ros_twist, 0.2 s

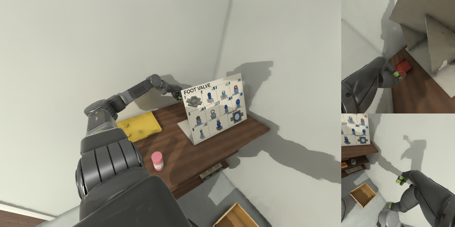R 350 -257 1237, 0 0 -100, 97 25 0, 62, tips 15 8 124, 24 85 125, 6 86 125, -10 40 66, -21 39 60. L 468 572 954, 27 -7 -96, -93 23 -28, 0, tips 7 -46 123, 18 -45 123, 6 -45 65, -10 -42 58, -21 -41 52. Base. Head 55 38. Camera 67 72 1375, 42 64 -64, 82 -57 -4

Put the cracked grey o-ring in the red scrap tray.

right_twist: {linear: {x: 0.000, y: 0.000, z: 0.000}, angular: {x: 0.00, y: 0.00, z: 0.00}}
right_gripper: {position: 0.063}
right_thumb: {thumb_x: 0.000, thumb_y: 0.000, thumb_z: 0.000}
right_index: {index_x: 0.000, index_y: 0.000, index_z: 0.000}
right_middle: {middle_x: 0.000, middle_y: 0.000, middle_z: 0.000}
right_ring: {ring_x: 0.000, ring_y: 0.000, ring_z: 0.000}
right_little: {little_x: 0.000, little_y: 0.000, little_z: 0.000}
left_twist: {linear: {x: 0.073, y: -0.006, z: -0.056}, angular: {x: 0.00, y: -0.05, z: -0.05}}
left_gripper: {position: 0.000}
left_thumb: {thumb_x: 0.000, thumb_y: 0.000, thumb_z: 0.000}
left_index: {index_x: 0.005, index_y: 0.003, index_z: 0.001}
left_middle: {middle_x: 0.000, middle_y: 0.000, middle_z: 0.000}
left_ring: {ring_x: 0.000, ring_y: 0.000, ring_z: 0.000}
left_little: {little_x: 0.000, little_y: 0.000, little_z: 0.000}
cmd_vel: {linear: {x: 0.000, y: 0.000}, angular: {z: 0.00}}
head: {pan: 0.00, tilt: 0.00}
